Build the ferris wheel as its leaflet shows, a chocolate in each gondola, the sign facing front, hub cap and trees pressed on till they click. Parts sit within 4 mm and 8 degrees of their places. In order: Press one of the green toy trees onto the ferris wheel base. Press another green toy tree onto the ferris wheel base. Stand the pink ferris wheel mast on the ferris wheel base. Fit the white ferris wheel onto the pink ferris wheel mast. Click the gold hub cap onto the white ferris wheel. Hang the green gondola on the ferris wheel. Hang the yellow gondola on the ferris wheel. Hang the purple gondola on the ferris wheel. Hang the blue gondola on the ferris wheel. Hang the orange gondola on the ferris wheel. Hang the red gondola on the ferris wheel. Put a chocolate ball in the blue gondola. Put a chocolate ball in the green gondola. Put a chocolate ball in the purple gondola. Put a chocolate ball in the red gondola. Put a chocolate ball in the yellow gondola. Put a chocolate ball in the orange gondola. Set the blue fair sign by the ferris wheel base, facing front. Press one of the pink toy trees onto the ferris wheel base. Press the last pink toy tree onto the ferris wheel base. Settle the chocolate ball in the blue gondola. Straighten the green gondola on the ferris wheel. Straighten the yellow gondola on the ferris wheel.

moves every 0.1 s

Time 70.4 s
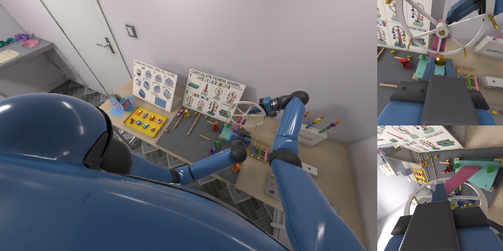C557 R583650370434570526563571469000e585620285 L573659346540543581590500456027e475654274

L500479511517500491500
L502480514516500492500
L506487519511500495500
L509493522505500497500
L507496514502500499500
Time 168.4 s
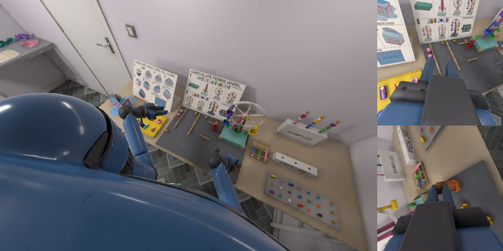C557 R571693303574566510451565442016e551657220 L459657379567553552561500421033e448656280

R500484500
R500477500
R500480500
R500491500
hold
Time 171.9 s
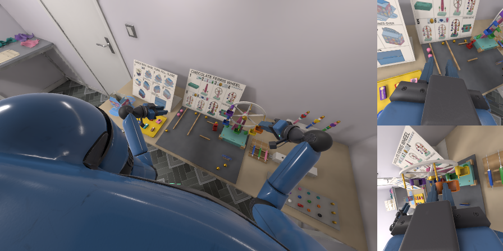C558 R590639339476566571567565463016e569651247 L459657379567553552561500421033e448656280

hold
hold
hold
R500500502500498499500
R499500503500496498500
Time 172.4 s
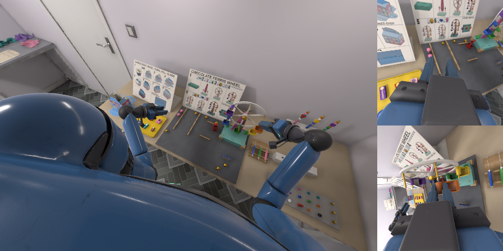C557 R590639340475566571568564464016e570651248 L459657379567553552561500421033e448656280

hold
hold
hold
R501500500501499500500
R502500502
R504500505
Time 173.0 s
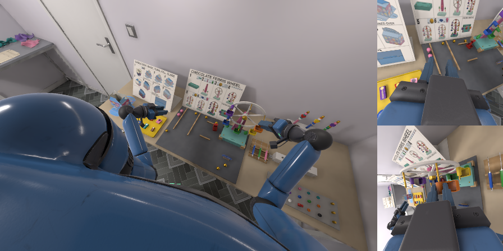C557 R590639341474566571569564466016e570650248 L459657379567553552561500421033e448656280

R504500508
R503500506
hold
R500499500
hold
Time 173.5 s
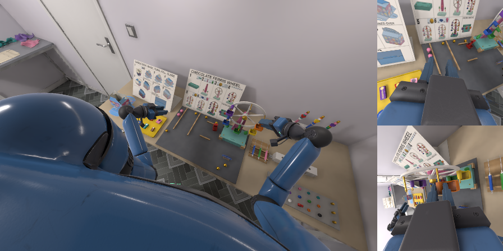C557 R591639343474566571569564466016e571650250 L459657379567553552561500421033e448656280

R500499501
R502499504
R503498508
R505498513
R507499516
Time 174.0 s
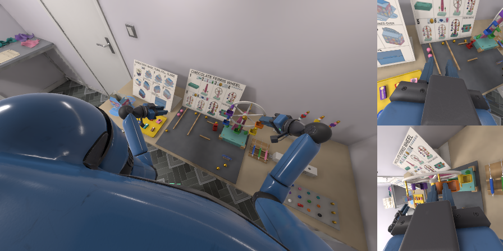C557 R593638348474566571569564466016e573648253 L459657379567553552561500421033e448656280

R506500514
R505500510
R503501505
R501502501
hold
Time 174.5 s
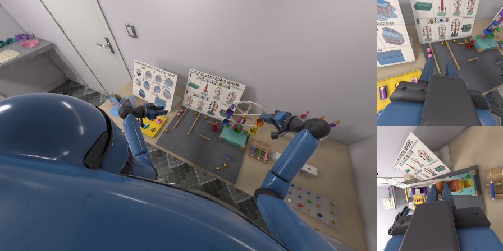C557 R595639351474566571569564466016e574646256 L459657379567553552561500421033e448656280

hold
hold
R500500500500499500517 L500500500500500500504
hold
R500499500500500500500
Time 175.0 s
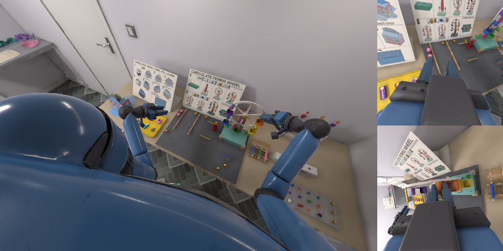C557 R595639351473566570570564467016e575646256 L459657379567553552561500421037e448656280

hold
R500500500
hold
R501499499 L500499500498499499500
R504492490 L500499500488490491503
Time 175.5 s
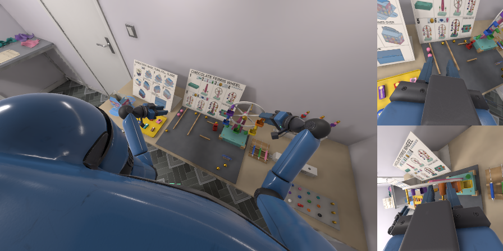C557 R595638351473566570570564467033e575646256 L459657379567553552564495423037e448656280

R509486479500500498500 L500500500476480482500
R516493469502499493500 L499500499470477477500
R522503463504497489500 L499499499469476476500
R526512461505497486500 L500499500469475476503
R527517462505497484500 L500499500469475476494
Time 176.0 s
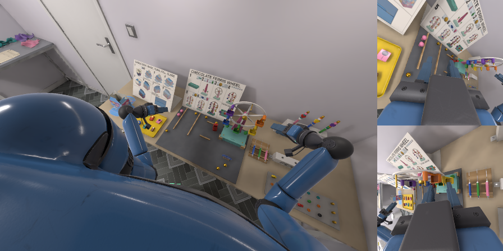C557 R607639332483565574581551473033e574650246 L459657379567553552571433478040e448656280

R528518462505496483500 L500500500469475476500
R528517462505496483500 L500501500469476476500
R528518463505497483500 L500500500469476476504
R527517463505497483500 L500499500469475476500
R526517462505497483500 L500499500469475476500
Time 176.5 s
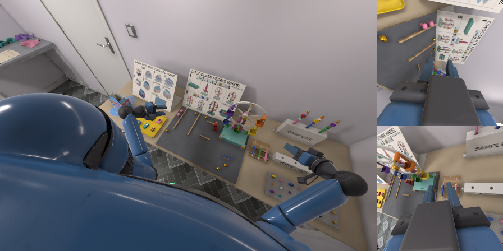C557 R622649311499560580596524484033e566655230 L459657379567553552526418551034e448656280

R526517462505497483500 L502500500471476477500
R527517461505497483500 L518504500482483488500
R527517462504497484500 L537510498495490501500
R518511476502498490500 L547513496501493507500
L549513495503494508500
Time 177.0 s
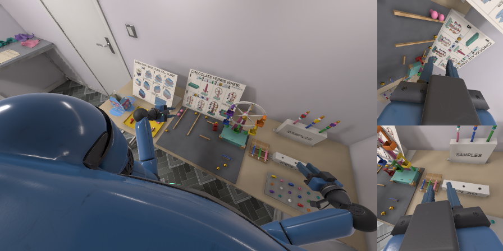C557 R634656294509553584599500490033e559657223 L476661378558558558502428570034e452657272

R501501500500500499500 L549512497503494508500
L548511499502494507500
R499499500 L547510500502494507500
L548510499503494508500
L550511498503494508500
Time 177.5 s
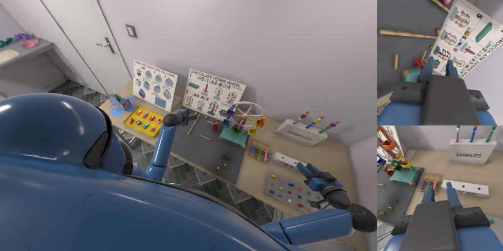C557 R634656294509553584599500489033e559657223 L503668377541563566504426567034e454657267

L551511498502494507500
L550512498502494507500
L549514498502494508500
L549513498502494508500
L548512498502494507500
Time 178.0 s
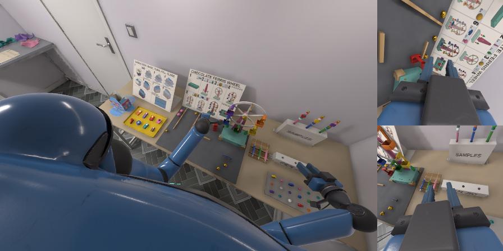C557 R634656294509553584599500489033e559657223 L531675377523565573507424565034e462656276

L544511499502494507500
R500500500 L540512499502495507500
L527517499501497504500
L513521499500498502500
L504515500
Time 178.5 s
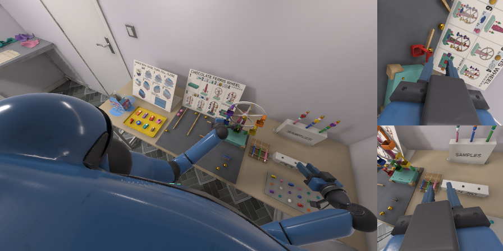C557 R634657294509553584599500489033e558657223 L546684376511564576510424564034e475653284

hold
hold
hold
L500509494
L499517489500499500500
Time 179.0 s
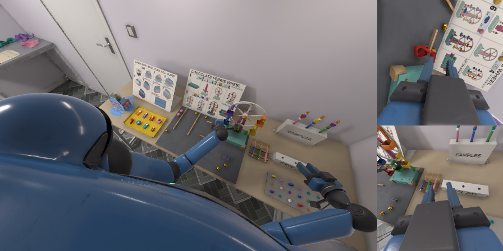C557 R634656294509553584599500489033e559657223 L546687375512565575509424564034e475653283

L500517494
L501513502500499500500
L501510506
L500507507
L500503504
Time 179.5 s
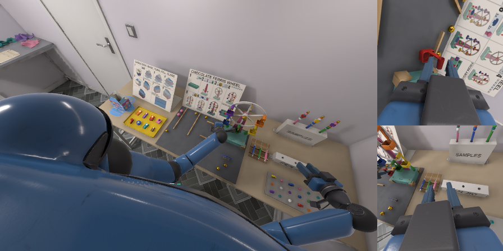C557 R634656294509553584599500489033e559657223 L546693376510565576508424564034e476653283

L500500501
hold
hold
L500500500500500500478
hold
hold
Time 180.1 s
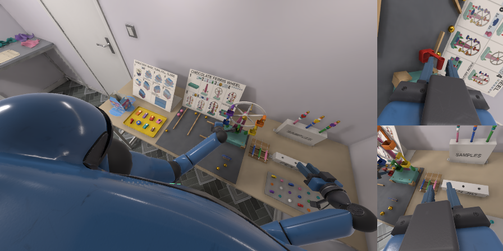C557 R634656294509553584599500489033e559657223 L546693376511565576508424564034e476653284

hold
hold
L500500500500500500493
L500497500
L500493500
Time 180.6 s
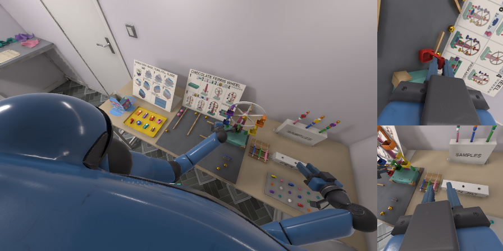C557 R634656294509553584599500489033e559657223 L546693376511564576508424564016e476653284

L501486500500500500504
L500478500
L500479499
L500490499
hold
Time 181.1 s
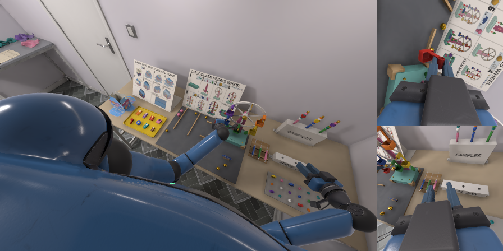C557 R634656294509553584599500489033e559657223 L546685376511565576508424564016e476653284

hold
hold
hold
L497486491500508500500
L494473483500515500500
L494469480501517500500
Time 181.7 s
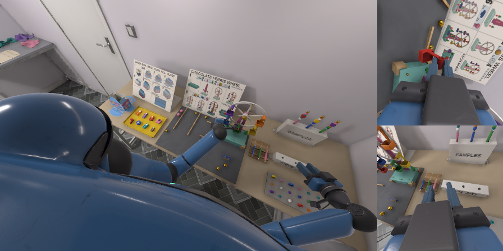C558 R634657294509553584599500489033e558657223 L545679372519565574516424563016e471654280

L496469480501518500500
L497472481500518500500
L497476483500518500500
L499481487500518500500
L501485491500517500500
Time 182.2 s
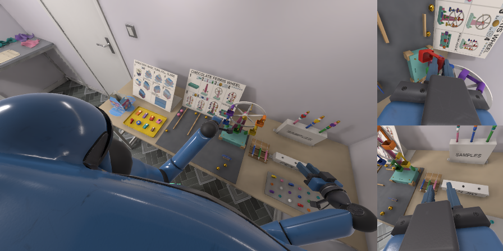C557 R634656294509553584599500489033e559657223 L544664363543564564536423553016e463656275

L502490495500517501500
L503494498500518501500
L505493499500518500500
L506490498500517500500
L508482494500517500500
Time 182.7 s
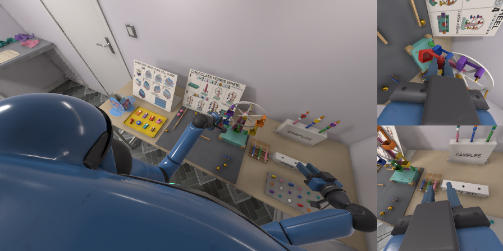C557 R634656294509553584599500489033e559657223 L546659361562564546552423537016e463656278

L510475490500518500500
L513474488500518500500
L515475488500518500500
L515478488500518500500
L515480489500517500500
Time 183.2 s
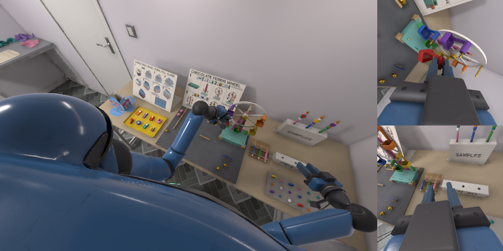C557 R634656294509553584599500489033e559657223 L553646354574564522562423517016e470653288

L515482490500517500500
L516483489500518500500
L516484490500518501500
L516483491500518501500
L515482491499517500500
